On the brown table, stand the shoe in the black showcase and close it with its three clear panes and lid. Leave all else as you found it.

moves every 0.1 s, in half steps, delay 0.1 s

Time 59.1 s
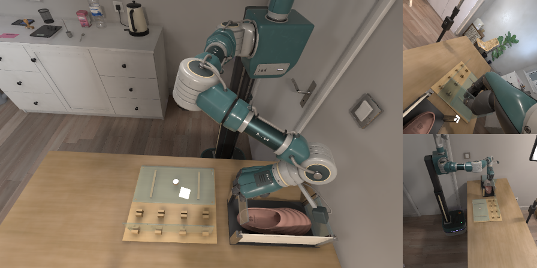C550 R539635300494599513401496487000t517540624i522553626m505551625r488550621l473549609e501569344

R503512504e504498499
hold
hold
hold
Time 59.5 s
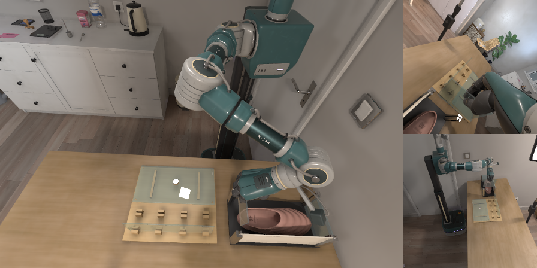C550 R540638300495599513401496487000t517540624i522553626m505551625r488550621l473549609e503568344

hold
R502506500498500502500
R502512500497502505500e515496495
R502516500497502507500e519494495
R502514498499502506500e519496495
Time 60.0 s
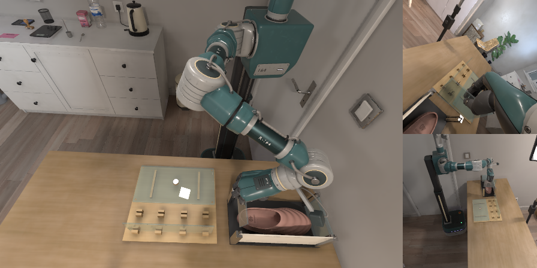C550 R539640300493599512401494487000t517540624i522553626m505551625r488550621l473549609e504568343

R500512500
R500510500
R500508500
R502508500
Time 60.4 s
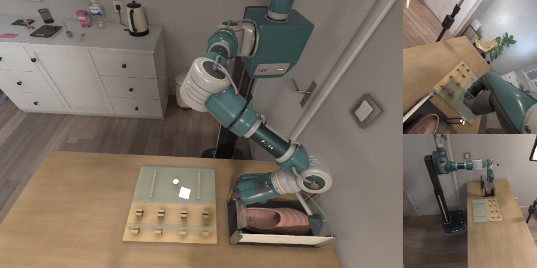C550 R539642299491599512401492488000t517540624i522553626m505551625r488550621l473549609e506568343

R502504500
R502502498
R504500497
R506500499
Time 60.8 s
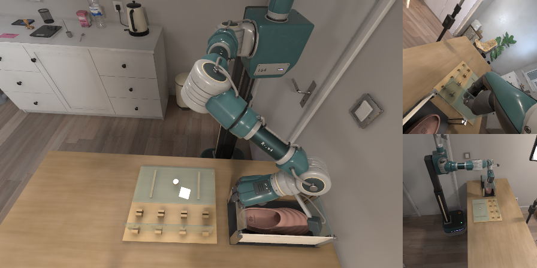C550 R539643298491599512401492488000t517540624i522553626m505551625r488550621l473549609e507569342

R506500501
R506500501498500500500
R506500501
R507500503
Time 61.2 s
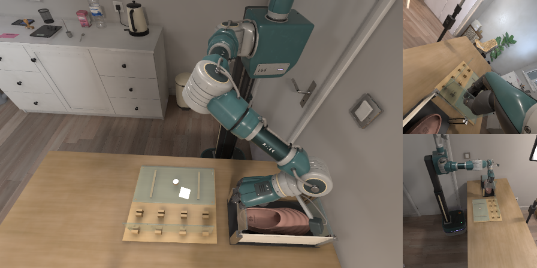C550 R540644298491599512401492488000t517540624i522553626m505551625r488550621l473549609e508569342

R503502506496498501500
R499504508490496500500
R497504509488496500500
R497504509488498500500
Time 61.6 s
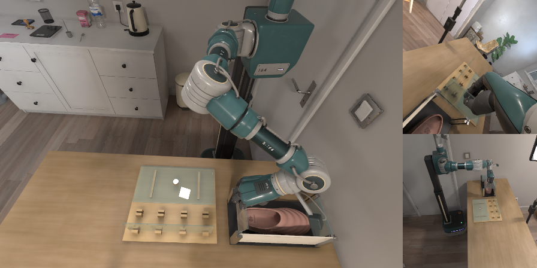C550 R540645298490599507401491487000t517540624i522553626m505551625r488550621l473549609e507570342

hold
R503500506496504501500
R505500505498506500500
R505500505498506500500
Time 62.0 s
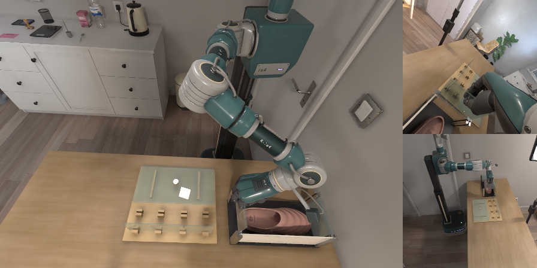C550 R540645299490599502401491488000t517540624i522553626m505551625r488550621l473549609e506570343

R503500504498502500500
R501500504498496500500
R497500505498494500500
R497500505498494500500
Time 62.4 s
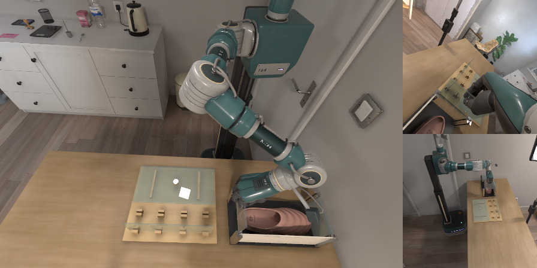C550 R540646299490600501401490488000t517540624i522553626m505551625r488550621l473549609e506570343

R501498504498498500500
R505498503498504500500
R507500505498506500500
R505500505498504500500
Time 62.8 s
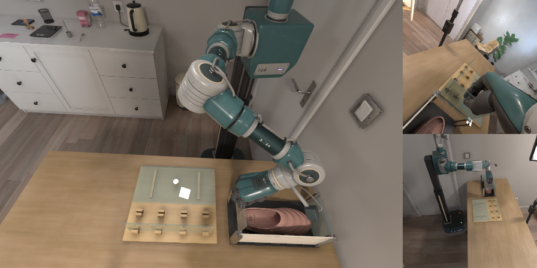C550 R540646300490600500401490489000t517540624i522553626m505551625r488550621l473549609e505570343

R503502506496502501500
R501504506496500501500
R501504506498498500500
hold
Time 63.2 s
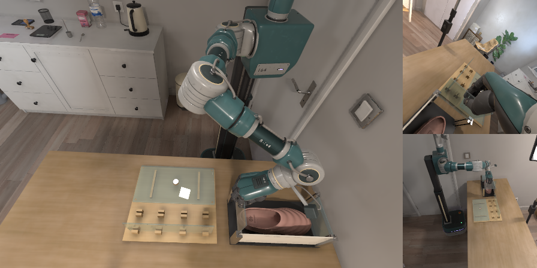C550 R540647300490599498401490490000t517540624i522553626m505551625r488550621l473549609e505570343

hold
hold
R501514506e502502500
R501534508498502500500e508516497
R501554506e508528497
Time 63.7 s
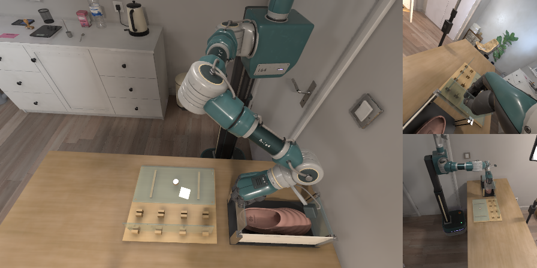C550 R540648300490599498401490489000t517540624i522553626m505551625r488550621l473549609e505571343

R503566504498500500500e515540493
R503572504e517542495
R501570504
R501556504
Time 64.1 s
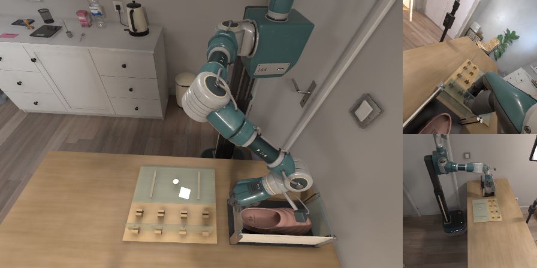C550 R540662301490599497401489490000t517540624i522553626m505551625r488550621l473549609e508578342

R502542502
R502530502
R501522504
R500510502
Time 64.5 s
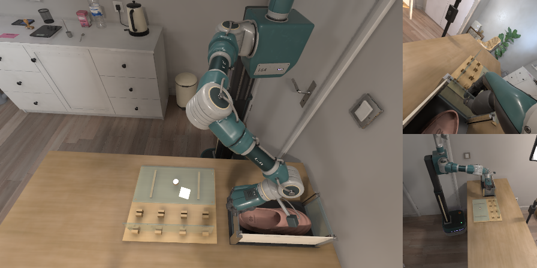C550 R540672301490599497401489490000t517540624i522553626m505551625r488550621l473549609e510584341

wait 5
R501500504
hold
hold
Rt502519492i498487495m500496498r500498499
Rt500499500i500499500m500499500r500499500
Ri500501500m500501500r500501500l500501500
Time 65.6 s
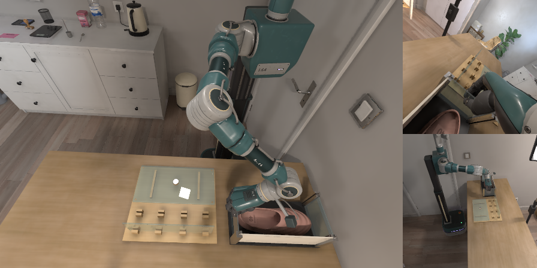C550 R540673301490599497401489490000t517540624i521553626m505552625r488550621l473549609e510585341

Rt500499500i500501500m500502500r500502500l500502500
Rt500499500i500505501m500503500r500503500l500503500
Rt500499499i500505500m500503500r500504500l500504500
Rt499493499i500511499m500508500r500511500l499513500
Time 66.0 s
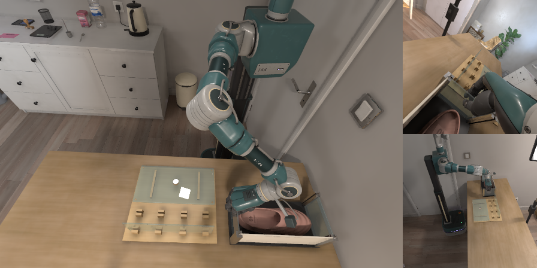C550 R540673301490599497401489490003t517536624i521553626m505554625r488552621l473551608e510585341

Rt498490500i500516498m500510500r500512500l499511501
Rt498493501i500513499
Rt499498501i500504500l500506500
Ri500497500
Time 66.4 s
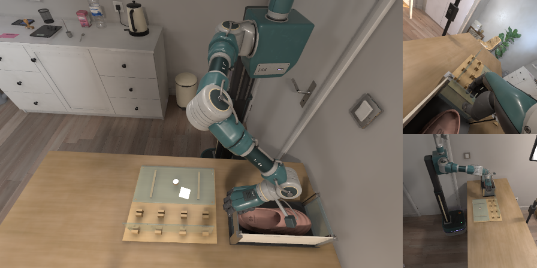C550 R540674301490599497401489490023t515528624i521568625m505563625r488564621l473563609e510585341

hold
R502488502t500501500r499500500
R502470502
R500446502e490468500
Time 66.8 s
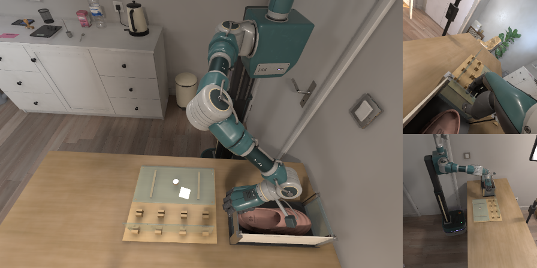C550 R540673301490599497401489490022t515528624i521565625m505565625r488565621l473567609e510585341

R500426502e486452500
R490418500500492500500
R471422497502476500500
R450444494504462497500
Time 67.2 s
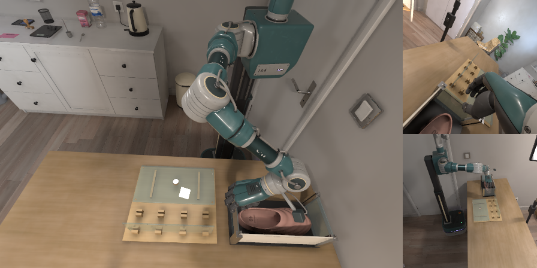C550 R539659301490599497401490488021t515529624i521565625m505565625r487565621l473567609e506576342

R440472492504454497500
R435492491504450497500e422474540
R435498489504448497500e419486547
R435500491504448497500e410506556
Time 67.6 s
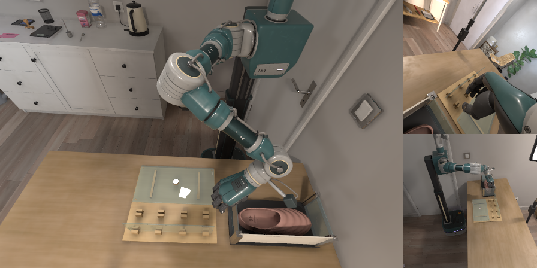C550 R527652299493600497410492457021t515529624i521565625m505565625r487565621l473567609e490568349

R434502493502448498500e408520565
R434500493502448498500e411524572
R434500491502448498500e422518574
R433500489502448498500e432512575
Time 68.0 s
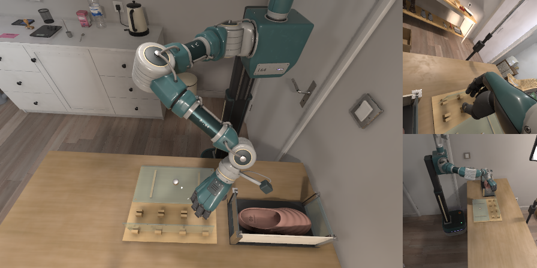C550 R513652296496600497433495426021t515529624i521565625m505565625r487565621l473567609e471570362

R435500489502448498500e440514573
R435500491504448497500e449520570
R434500491504448497500e458520562
R433504489502452498500
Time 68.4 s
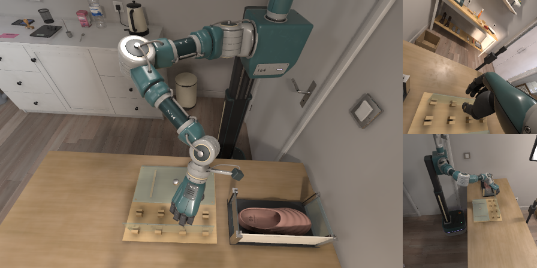C550 R499653294498600499465498406021t515529624i521565625m505565625r487565621l473567609e459573377

R434512491502458498500
R444520491502470500500
R458522493500486500500
R477518498498496500500
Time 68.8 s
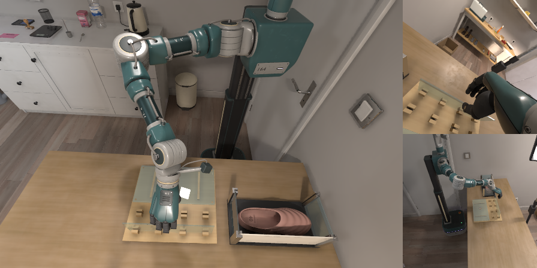C550 R485655291500600501494501400021t515529624i521565625m505565625r487565621l473567609e454575386

R492508501
hold
R503498504500500500500
hold
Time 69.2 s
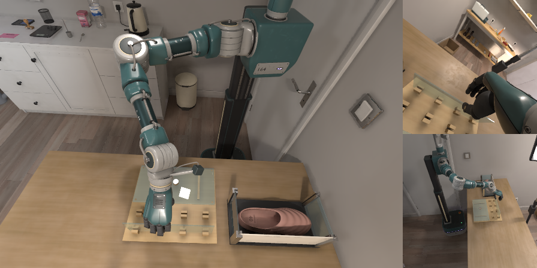C550 R482658290500600500497500400021t515529624i521565625m505565625r487565621l473567609e454576386

hold
R502514502
R502532502
R502548502
R502554500500498502500
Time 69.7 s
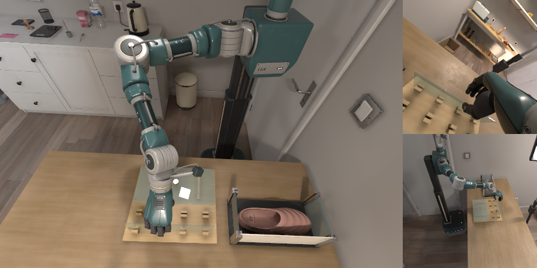C550 R482661290500600500497500400021t515529624i521565625m505565625r487565621l473567609e454577385

R502552502
R502546502
R501536504
R503528504
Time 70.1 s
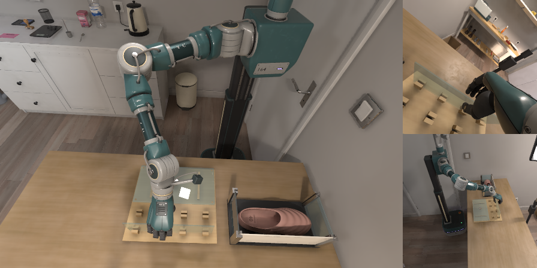C550 R482672290499600501497501400021t515529624i521565625m505565625r487565621l473567609e456580381

R503516504
hold
hold
hold
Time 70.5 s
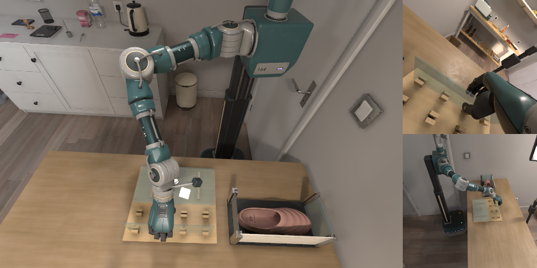C550 R482676290500600500497500400021t515529624i521565625m505565625r487565621l473567609e457582379

hold
Rt500503500i500497500m499498500r500498500l500498500
Rt500505500i500495500m499496500r500496500l500496500
Rt500505500i500495500r500496500l500496500
Rt500505500i500494500m500496500r500496500l500496500
Rt500505500i500494500m500496500r500496500l500496500
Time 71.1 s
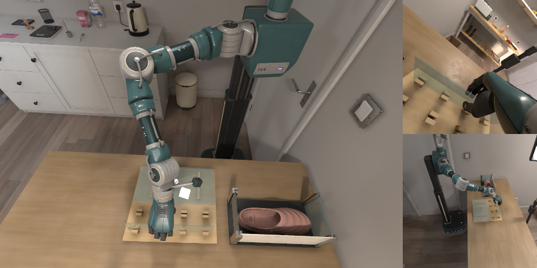C550 R482676290500600500497500400013t515533624i521560626m504561625r487561621l473564609e457582379

Rt500505500i500494500m500496500r500495500l500496500
Rt500505500i500494500m500496501r500495500l500496500
Rt500505500i500495500m500496501r500495500l500496500
Rt500500499i500499499m500495500r500495500l500496500
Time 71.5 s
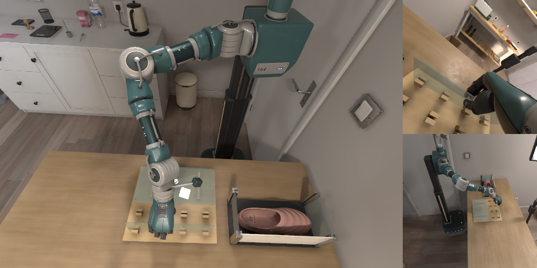C550 R482676290500600500497500400003t515538625i521554626m504557625r487556621l473559609e457582379

Rt501509497i499493498m500498499r500494500l500494500
Rt503525490i498486494m501495497r501497499l500493500
Rt505539480i498481491m501492495r501496498
Rt506542477i498478489m501491495r501494497
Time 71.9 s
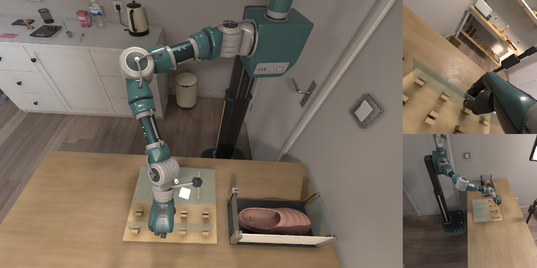C550 R482676290500600500497500400000t515538625i520552626m504553625r487552622l472552609e457582379

Rr501495498
Rl501497499
Rr502494498
Rt505540477
hold
hold
Rt506540477l501497499
Rr500494497
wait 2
Rt505540477
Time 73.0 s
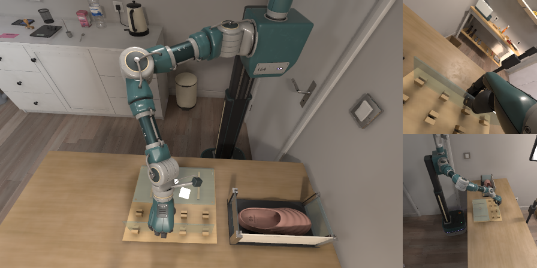C550 R482676290499600500498500400000t516539625i522552626m505552625r487552622l472551610e457582379

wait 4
R502478502
R502456502
R500436502
R500424502
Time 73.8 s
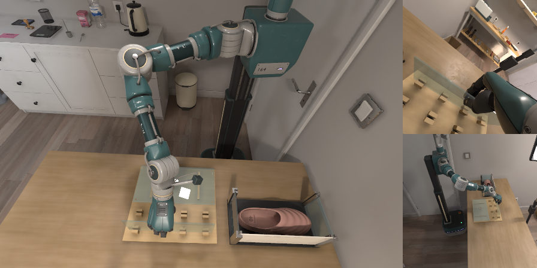C550 R482671290499600501498501400000t516539625i522552626m505552625r487552622l472551610e456581381

R502404502
R504386501t505538478i496476488r501497499
R511374504t504538478
R526380508i496475488
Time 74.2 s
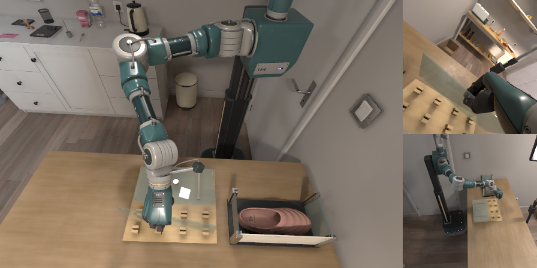C550 R482650290499600500497500400000t517540624i522553626m505552624r487550621l473549609e453576387

R566414519500496500500t503538478
R605452531498494502500t502538478e508484486
R628478537498494502500t501538478e514482473
R634488536498494502500e523486457
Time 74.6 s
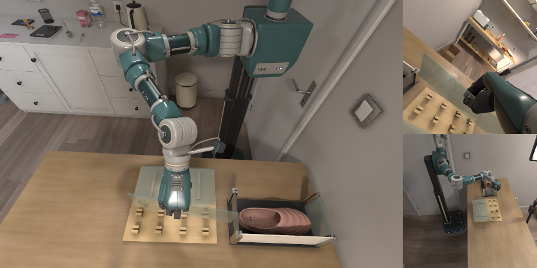C550 R497634294499600499500499400000t517541624i522554627m505552625r488550621l473549609e452573389

R634494538498494502500e526490451
R632494538498492502500e536486441
R633494540498492500500e544484436
R633494540498494500500e553484430
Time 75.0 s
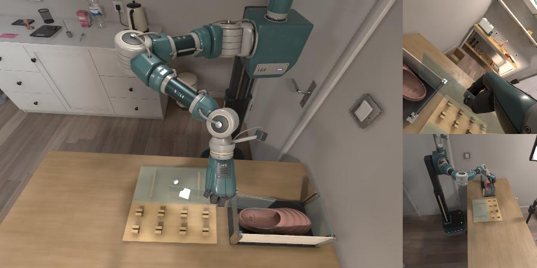C550 R525633302497600498505498400000t516541624i522554627m505552625r488550621l473549609e458570378

R635494540498494500500e566482424
R632496538498492502500e578484422
R628494537498492502500e583486427
R622494536498494502500e588490432
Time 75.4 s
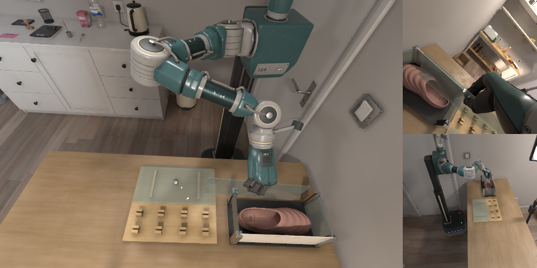C550 R553632310496600496510496401000t516541624i522554627m505552625r488550622l473549609e472566362

R603496531498496500500e582492445
R583498524498496500500
R562502520
R547504516
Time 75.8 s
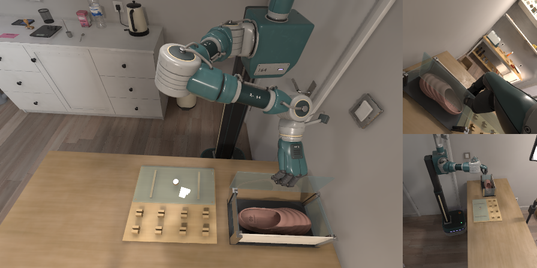C550 R573632315495600494513495401000t516541624i522554627m505552625r488550622l473549609e490564350

R532510511
R522516508
R511520506
R505518503
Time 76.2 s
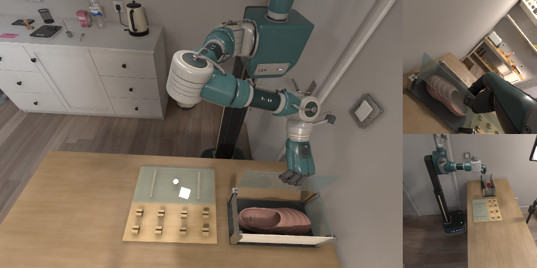C550 R579635317495600494513495401000t516541624i522554627m505552625r488550622l473549609e497566346

R503510504
hold
hold
R502498502
hold
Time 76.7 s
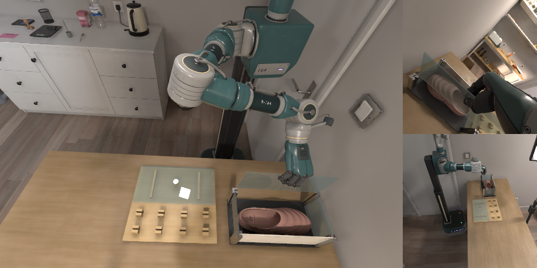C550 R579637317495600494513495401000t516541624i522554627m505552625r488550622l473549609e498568346

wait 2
R503506504500502502500e504498497
R503516506e510502496
R505520505500502502500
R503518504500502502500
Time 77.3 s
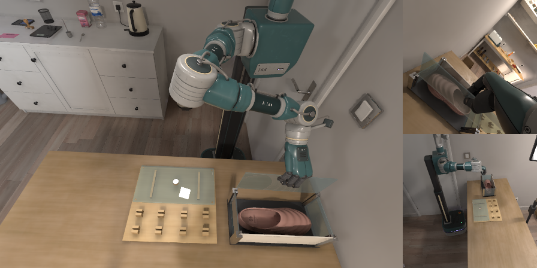C550 R580640317494600495512495401000t516541624i522554627m505552625r488550622l473549609e499568345

R503512504
R503510504500500502500
R505508503
R505508503
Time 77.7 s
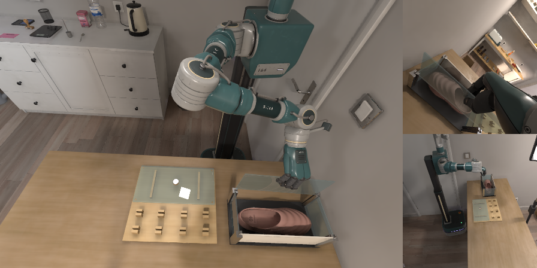C550 R580643317493600495512496401000t516541624i522554627m505552625r488550622l473549609e501569344

R507504503
R509502503
R507500503
R505500505
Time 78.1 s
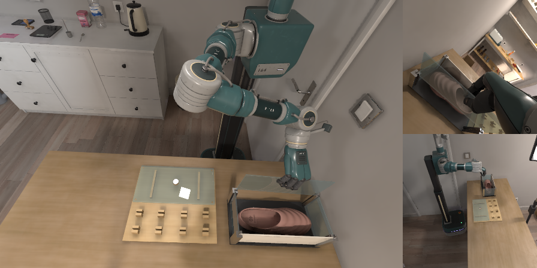C550 R581644318493600495512496401000t516541624i522554627m505552625r488550621l473549609e502570344

R503500508
R503500508
R505500507
R505500507
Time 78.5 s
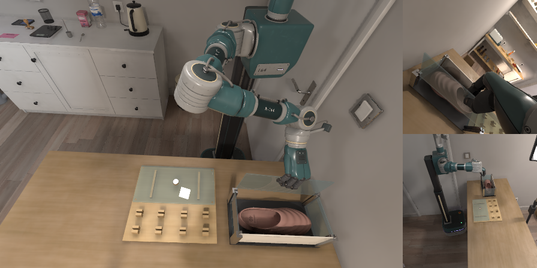C550 R581644318493600495512496401000t516541624i522554627m505552625r488550621l473549609e502571344

R503502504500500498500
R500506500499498496500
R499508496499498494500
R501506496499498494500
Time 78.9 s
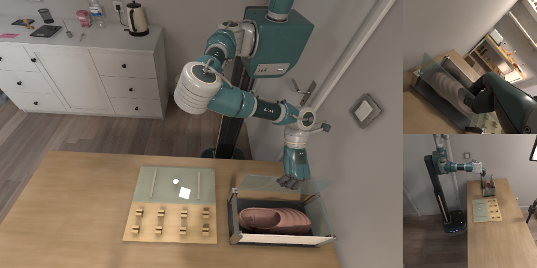C550 R582645318495600495512496401000t516541624i522554627m505552625r488550621l473549609e502572344

R502504500499500496500
R503502504500502498500
R501500508
R501498506500502498500
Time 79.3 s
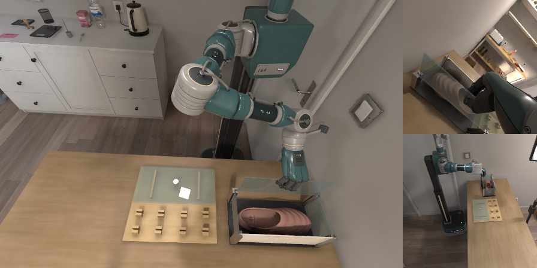C550 R581647318498600495512495401000t516541624i522554627m505552625r488550621l473549609e500573344

hold
R502500500
R502500500500498500500
R502500500500496500500
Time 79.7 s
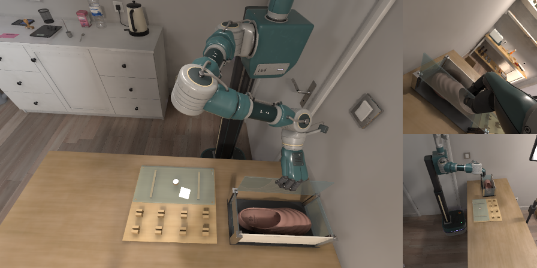C550 R581647318498600495511495401000t516541624i522554627m505552625r488550622l473549609e500574344

R500498502500498498500
R501498504500502498500
R501500506
R501500506500502500500
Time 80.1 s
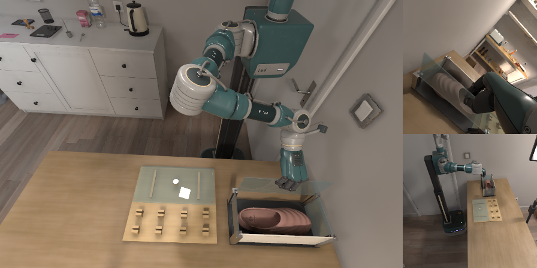C550 R581647318499600495512495401000t516541624i522554627m505552625r488550621l473549609e499574345

R501502504
R500502502500500498500
hold
hold
